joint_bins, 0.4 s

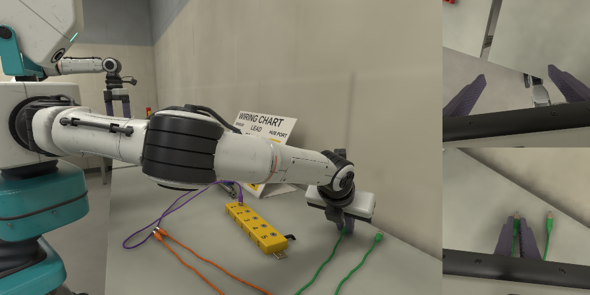R joints 86 87 -104 73 -69 35 -24, 525 -648 18, 65 -1 -76, -2 -100 0, 12. L joints -41 133 57 102 122 -90 45, 428 258 218, 0 0 -100, 0 -100 0, 128. Torso joints 330. Base. Camera -101 -761 363, 75 62 -23, 63 -77 -2

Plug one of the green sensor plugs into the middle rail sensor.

128 128 128 128 128 128 128 0 128 128 128 128 128 128 128 255 128 128 128 128
